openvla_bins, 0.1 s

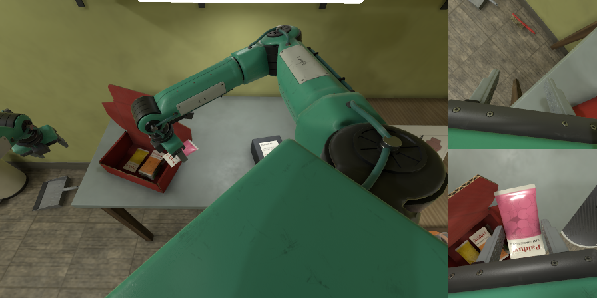R -154 11 688, 16 46 88, 65 62 -44, 57. L -619 2 739, -22 30 93, 80 -49 35, 70. Base. Head -43 54. Camera 732, 0 -59 -81

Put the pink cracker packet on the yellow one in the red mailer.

109 129 134 128 121 119 126 128 128 128 128 128 128 162 128 128 128 128 128
